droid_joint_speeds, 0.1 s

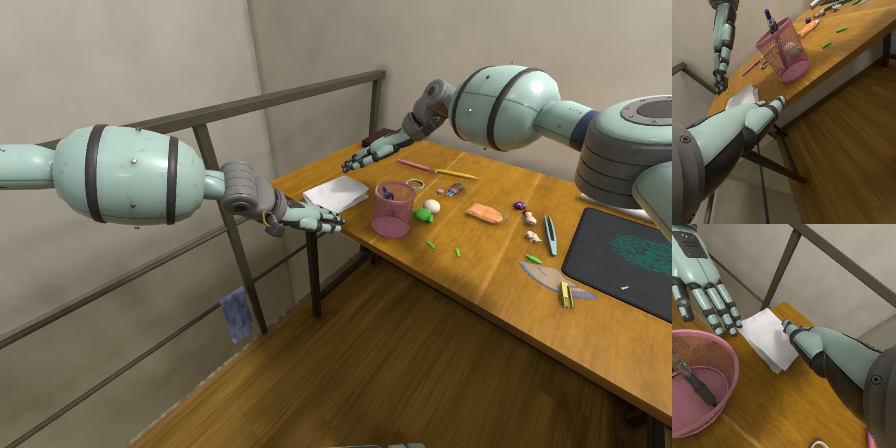R joints 102 22 -111 47 -44 60 136, 704 -138 793, -8 0 -100, 50 86 -4, 27, tips 55 104 74, 26 139 102, 4 153 102, -17 141 101. L joints 105 33 -116 106 73 -36 38, 551 39 724, 2 -1 -100, -69 72 -3, 30, tips 55 -104 74, 27 -144 96, 4 -154 101, -17 -144 97. Torso joints 168. Camera 131 -4 1125, 78 -3 -63, -4 -100 0

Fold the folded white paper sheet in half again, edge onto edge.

[0.00, 0.00, 0.00, 0.01, 0.00, -0.01, 0.01, 0.72, 0.000, 0.000, 0.000, 0.000, 0.000, 0.000, 0.000, 0.000, 0.000, 0.000, 0.000, 0.000, 0.04, 0.03, 0.03, 0.04, 0.05, -0.04, -0.03, 0.84, 0.000, 0.000, 0.000, 0.000, 0.000, 0.000, 0.000, 0.000, 0.000, 0.000, 0.000, 0.000, 0.000]
